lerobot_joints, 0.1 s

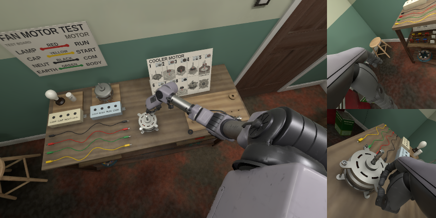R joints 6 20 77 51 -63 -60, 460 -345 78, -1 -1 -100, 69 72 -1, 0, tips 16 35 108, 22 54 110, 5 45 63, -12 43 56, -28 40 51. L joints -52 49 123 -4 -37 59, 265 414 197, 0 0 -100, -99 -14 0, 96, tips 15 12 123, 26 -105 124, 5 -106 125, -16 -106 122, -40 -102 103. Torso joints 662. Base. Head -57 65. Camera 193 -51 953, 23 -35 -91, -84 -54 0
{"right_j1.pos": 6.3, "right_j2.pos": 20.3, "right_j3.pos": 76.9, "right_j4.pos": 51.4, "right_j5.pos": -63.0, "right_j6.pos": -60.0, "right_grip.pos": 0, "right_thumb_x.pos": 15.7, "right_thumb_y.pos": 35.3, "right_thumb_z.pos": 108.3, "right_index_x.pos": 21.5, "right_index_y.pos": 54.5, "right_index_z.pos": 109.7, "right_middle_x.pos": 5.0, "right_middle_y.pos": 45.2, "right_middle_z.pos": 62.8, "right_ring_x.pos": -11.8, "right_ring_y.pos": 42.9, "right_ring_z.pos": 56.1, "right_little_x.pos": -27.8, "right_little_y.pos": 40.3, "right_little_z.pos": 50.9, "left_j1.pos": -52.3, "left_j2.pos": 49.2, "left_j3.pos": 122.7, "left_j4.pos": -3.6, "left_j5.pos": -37.2, "left_j6.pos": 58.6, "left_grip.pos": 100, "left_thumb_x.pos": 15.0, "left_thumb_y.pos": 12.0, "left_thumb_z.pos": 123.1, "left_index_x.pos": 25.9, "left_index_y.pos": -105.5, "left_index_z.pos": 124.4, "left_middle_x.pos": 5.0, "left_middle_y.pos": -106.2, "left_middle_z.pos": 125.3, "left_ring_x.pos": -16.1, "left_ring_y.pos": -106.3, "left_ring_z.pos": 121.7, "left_little_x.pos": -39.7, "left_little_y.pos": -102.0, "left_little_z.pos": 103.2, "t1.pos": 662.0, "forward.pos": 0.0, "left.pos": 0.0, "turn_left.pos": 0.0, "pan.pos": -57.0, "tilt.pos": 65.0}

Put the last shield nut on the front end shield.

{"right_j1.pos": -0.6, "right_j2.pos": 16.1, "right_j3.pos": 83.9, "right_j4.pos": 31.9, "right_j5.pos": -49.5, "right_j6.pos": -27.2, "right_grip.pos": 0, "right_thumb_x.pos": 16.4, "right_thumb_y.pos": 41.2, "right_thumb_z.pos": 105.9, "right_index_x.pos": 20.5, "right_index_y.pos": 47.4, "right_index_z.pos": 105.8, "right_middle_x.pos": 5.0, "right_middle_y.pos": 45.2, "right_middle_z.pos": 63.3, "right_ring_x.pos": -11.6, "right_ring_y.pos": 43.0, "right_ring_z.pos": 56.0, "right_little_x.pos": -27.5, "right_little_y.pos": 40.4, "right_little_z.pos": 50.8, "left_j1.pos": -52.1, "left_j2.pos": 48.9, "left_j3.pos": 122.8, "left_j4.pos": -3.5, "left_j5.pos": -37.4, "left_j6.pos": 58.2, "left_grip.pos": 100, "left_thumb_x.pos": 15.0, "left_thumb_y.pos": 11.9, "left_thumb_z.pos": 123.1, "left_index_x.pos": 25.9, "left_index_y.pos": -105.4, "left_index_z.pos": 124.4, "left_middle_x.pos": 5.0, "left_middle_y.pos": -106.2, "left_middle_z.pos": 125.3, "left_ring_x.pos": -16.1, "left_ring_y.pos": -106.3, "left_ring_z.pos": 121.7, "left_little_x.pos": -39.7, "left_little_y.pos": -102.0, "left_little_z.pos": 103.2, "t1.pos": 661.9, "forward.pos": 0.1, "left.pos": 0.2, "turn_left.pos": 0.0, "pan.pos": -57.0, "tilt.pos": 65.0}
